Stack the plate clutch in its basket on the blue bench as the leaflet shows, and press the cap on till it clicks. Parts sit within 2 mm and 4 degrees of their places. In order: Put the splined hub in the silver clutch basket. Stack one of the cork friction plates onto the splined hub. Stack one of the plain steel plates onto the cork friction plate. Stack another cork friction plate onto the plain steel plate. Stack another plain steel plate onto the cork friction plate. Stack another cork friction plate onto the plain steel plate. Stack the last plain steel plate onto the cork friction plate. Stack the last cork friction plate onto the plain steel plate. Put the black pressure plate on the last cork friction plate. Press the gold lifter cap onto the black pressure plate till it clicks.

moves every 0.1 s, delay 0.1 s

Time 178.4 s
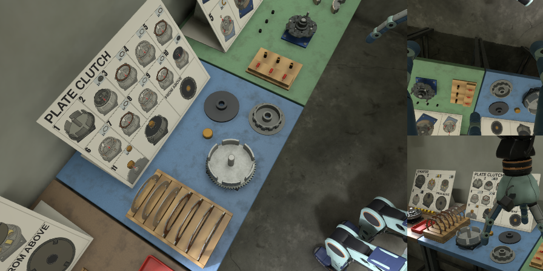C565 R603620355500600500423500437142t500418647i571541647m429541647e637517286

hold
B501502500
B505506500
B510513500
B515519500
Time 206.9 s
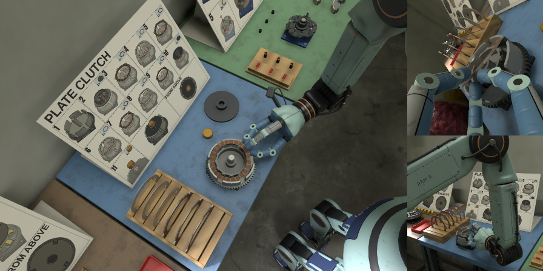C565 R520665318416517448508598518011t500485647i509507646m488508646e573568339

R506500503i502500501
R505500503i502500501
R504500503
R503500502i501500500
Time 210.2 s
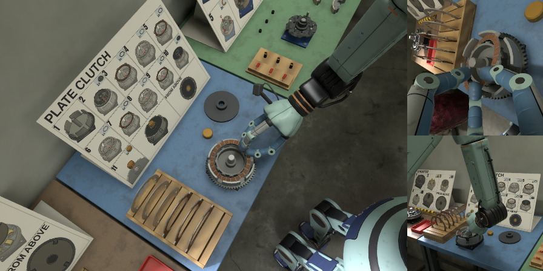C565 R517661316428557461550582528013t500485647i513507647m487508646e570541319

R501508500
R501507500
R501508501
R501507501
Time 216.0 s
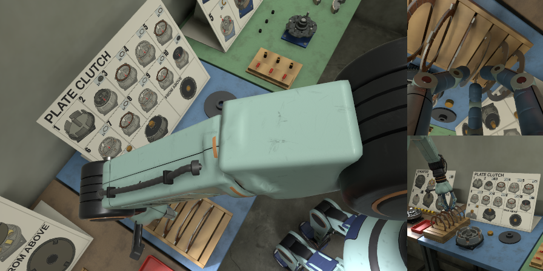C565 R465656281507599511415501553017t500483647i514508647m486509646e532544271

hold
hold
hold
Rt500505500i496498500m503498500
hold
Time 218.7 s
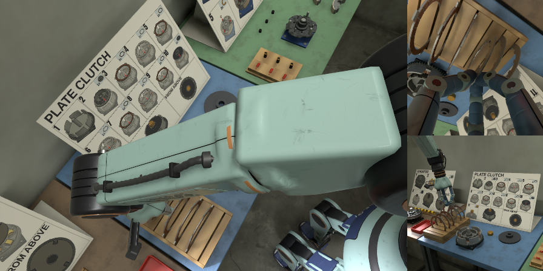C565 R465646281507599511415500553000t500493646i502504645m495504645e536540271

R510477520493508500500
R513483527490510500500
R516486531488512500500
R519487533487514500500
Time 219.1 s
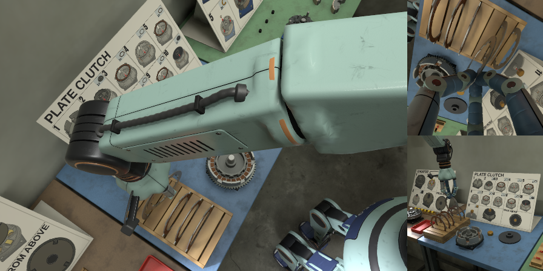C565 R471635290506600497423507563000t500493646i503504645m494504646e545534279

R519487533487514501500
R518490531487513501500i471480471
R517494527487513501500
R517498521487514500500
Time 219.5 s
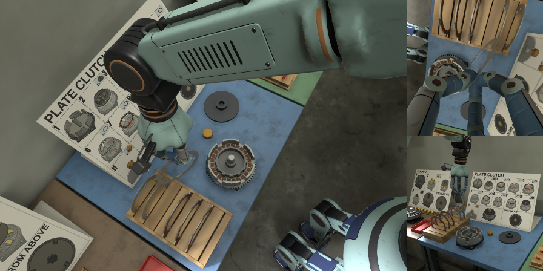C565 R479630303501597476437519575000t500493646i502504645m494504645e551532288

R516502515487514500500
R516505510487513500500t500529479
R517507507487513500500
R517507505487514501500
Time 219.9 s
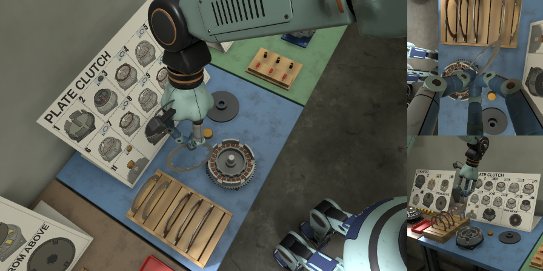C565 R486631308493591458453534581000t500493646i501505644m494503645e555532294

R517508505487514501500
R517509505487513501500
R517510506487513501500
R517509506487513501500
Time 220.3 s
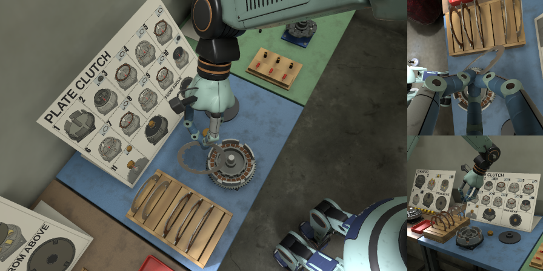C565 R493634309481581444469549581000t500493646i499505644m494502645e559533299

R517509506487514500500
R517509505487513500500i475479473
R516509506487513501500
R516509506487513501500
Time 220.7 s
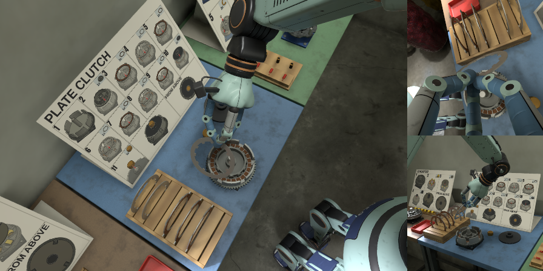C565 R500638311467568435484564575000t500493646i497506643m493501645e562535306

R517509506487514501500
R516509506487514501500
R516509505487513500500
R516509505487513500500
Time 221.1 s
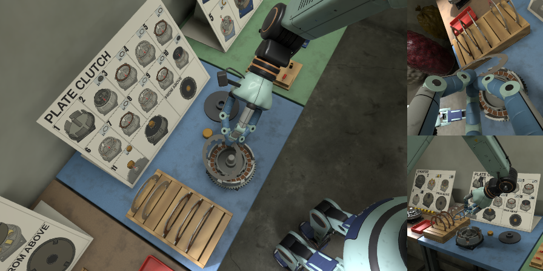C565 R507641314451554431497578563000t500493646i496505643m492501645e566539313

R516509505487513501500
R516509505487513501500
R516509505487513501500
R514510504488513501500
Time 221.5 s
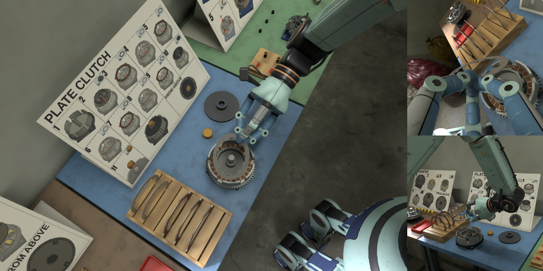C565 R514645316437539433507589546000t500493646i496505643m492500645e570544321

R511513502487514501500
R508516501487514500500
R504518500487513500500
R502518500488512501500m534487471
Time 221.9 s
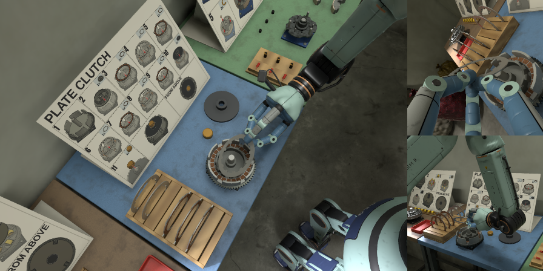C565 R518650317423526441513596526000t500493646i495506643m492500645e572552330

R501516499490511501500
R501513499493509500500
R501510499494506500500
R500506499496504500500m536489471
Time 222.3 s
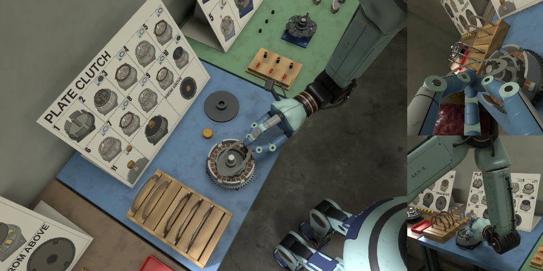C565 R518657317415517451514598510001t500493646i494506642m490498645e572561335

R500503500
Ri479478474m537490470
hold
hold
Rt499524484i484481481m533494477
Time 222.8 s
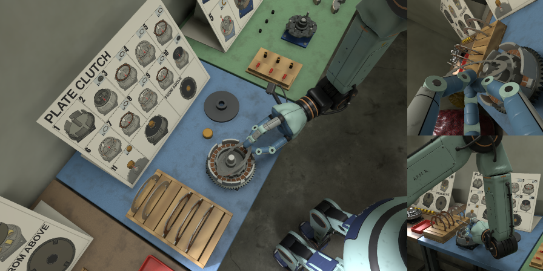C565 R518658317414516452514599508001t500494646i494507642m490498645e572561336

Rt499521487i487483485m530497482
Rt499518489i490484488m528499485
Rt499517490i492485490m522494487
Rt499516491i493486491m521495488
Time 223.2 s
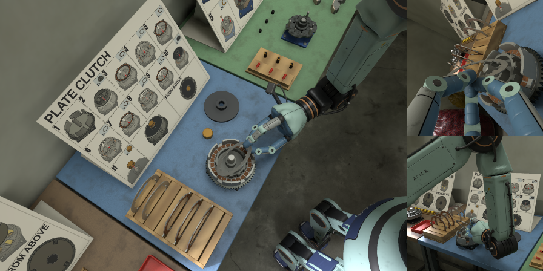C565 R518658317414516452514599508001t500493647i495507643m490499646e572561336

Rt499515491i494487492m520495489
Rt499511494i495490495m514496493
Rt500504498i498496499m505499498
Rt500499500i501500500m499500500
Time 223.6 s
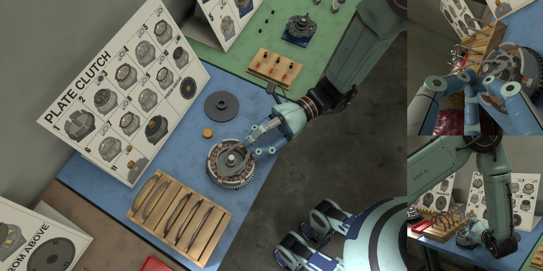C565 R518658317414516452514599508002t500492647i496507643m490499646e572561336

Rt500498500i501501500m498501500
Rt500499499m500501499
hold
Rt500501499
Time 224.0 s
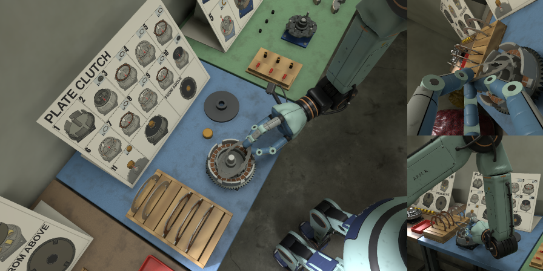C565 R518658317414516452514599508006t500489647i497509643m487500646e572561336

Rm502500500
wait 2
Rt500503499i506493502m506504499
Rt500508496i500489498m512501495
Rt500512493i494487493m517497491
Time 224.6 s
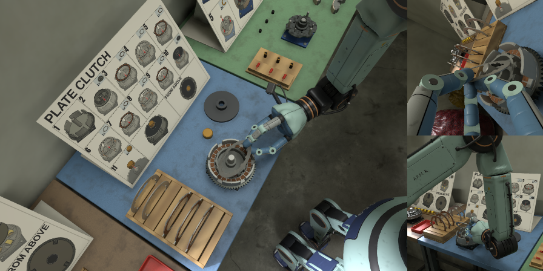C565 R518658317414516452514599508003t500490647i500507645m488501646e572561336

Rt500514492i489488490m518494489
Rt500513493m517494490
Ri489489491
hold
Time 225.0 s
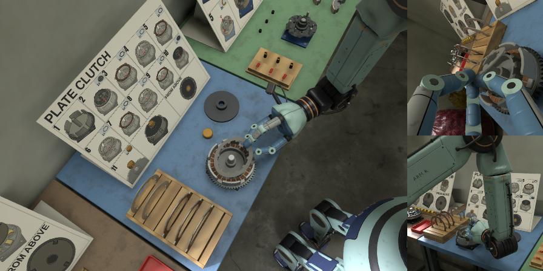C565 R518658317414516452514599508000t500492646i501505644m490502645e572561336

hold
R499500500502499502500
R499501499504499503500
R499502499506498504500
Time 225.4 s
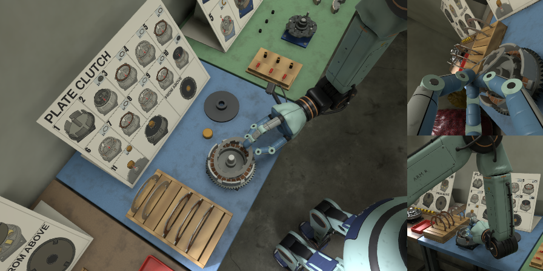C565 R518658316414516452512599511000t500492646i501505644m490502645e572562336

R499502500508497505500
R498503501509497506500
R498503500510497506500
R498503500509497506500
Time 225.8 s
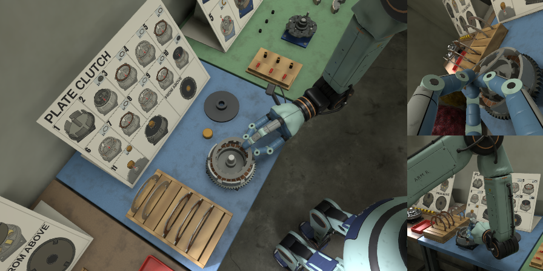C565 R517659316415516450503597525000t500492646i501505644m490502645e571563336

R499503500508497505500
R499502500506498504500
R499501501504499502500
hold
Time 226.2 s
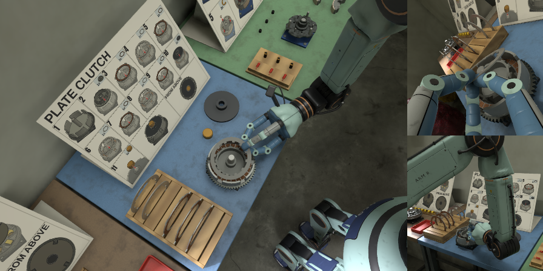C565 R516660317415516449497594534000t500492646i501505644m490502645e570564336

hold
hold
R500502499
R500503499
R500504500
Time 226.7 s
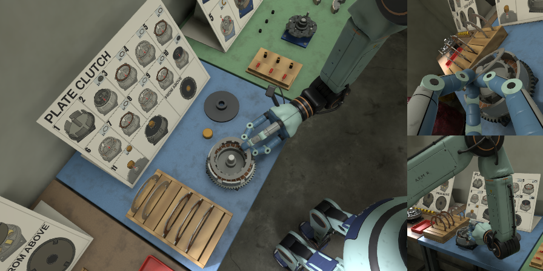C565 R516661317415516449497594534000t500492646i501505644m490502645e570565337

R500505500501500500500
R500506500
R499505500501501499500
R499504500
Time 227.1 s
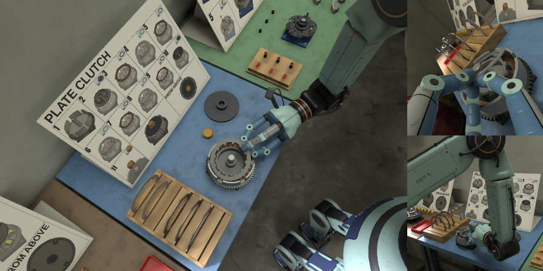C565 R516663317415517449498594535000t500492646i501505644m490502645e570566337

R500503499
hold
hold
hold
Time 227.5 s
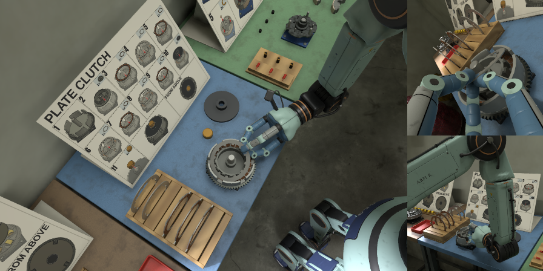C565 R516664316415518450499593536000t500492646i501505644m490502645e569567337

Rt500506497i494494496m508497496
Rt500501500i499500500m501500500
Rt500498500i502501500m498501500
Rt500497500i503501500
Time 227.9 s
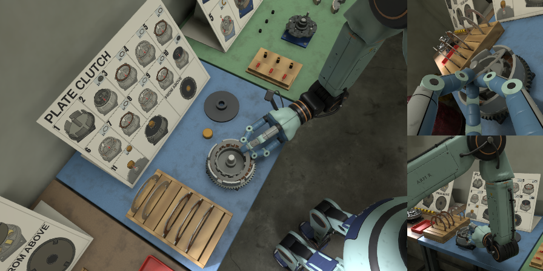C565 R516664316415518450499593536003t500490647i501507645m489502646e569567337

Rt500498499
hold
hold
hold
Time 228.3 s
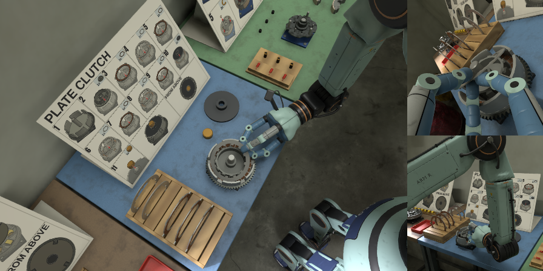C565 R516664316415518450499593536005t500488646i504507645m489502645e569567337

Rm500501500
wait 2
R501500501
R502500502
R503500502
R505500503
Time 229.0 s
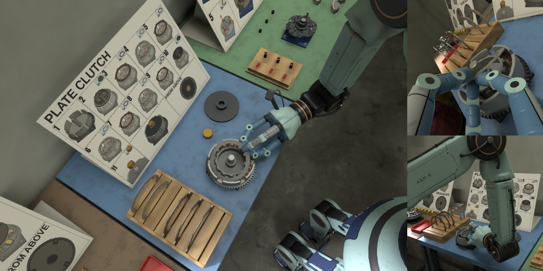C565 R517664317415518450499593536005t500488646i504507645m489503645e570567338

R506500503
R506500503
R507500504
R507499504
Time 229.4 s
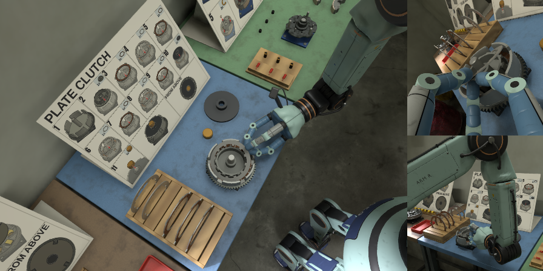C565 R520664318415518450499593536005t500488646i504507645m489503645e573567339

R506499503i503501500
R504500502i505500501m500502501
R503500502t500499500i506500501
R502500502t500499501m500503501
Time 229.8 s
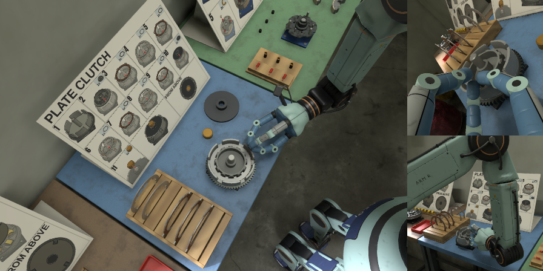C565 R522664319415518450499593536008t500488646i508507645m488505646e574567339

R502500501i503500501
R501500500i502500501
hold
hold
R499497500502498500500t500495500i505502500m495503500
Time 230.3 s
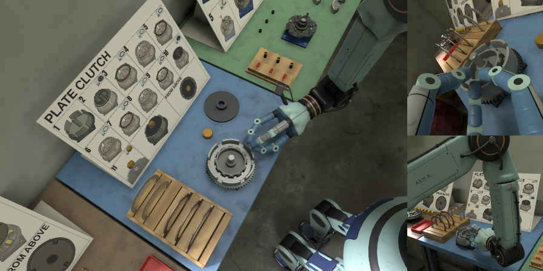C565 R523664320415518450499593536010t500487647i511507647m489506646e575567339

R499492501505496500500
R500487501508493499500
R500483500510491498500
R498482498511489498500
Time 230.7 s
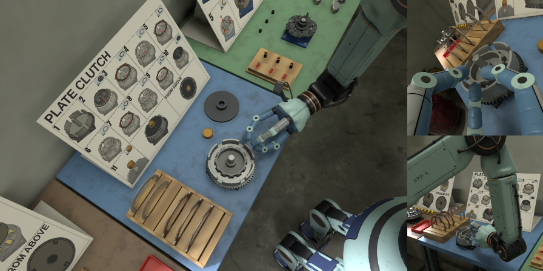C565 R523660320419523446497590544020t500482647i515509646m484509646e574558335

R495482495512488498500
R492483491513487498500
R490485487514487499500
R489487482513488499500
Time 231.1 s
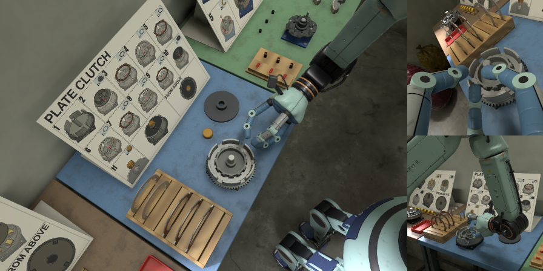C565 R520653317431537438490580559020t500482647i516509646m484509646e571547325

R487488479513488498500
R485489480513488498500
R484489480513488498500
R484490479513488498500
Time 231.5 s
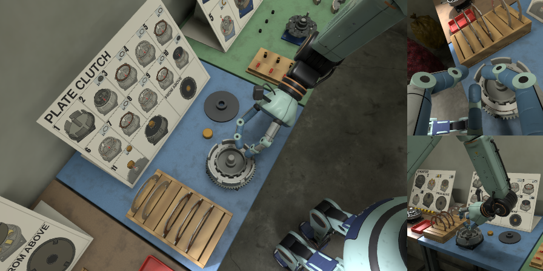C565 R514648308444552435481568571020t500482647i516509647m484509646e567537312

R485490479513488498500
R486490479514487499500
R486491479513488499500
R485492479513488498500
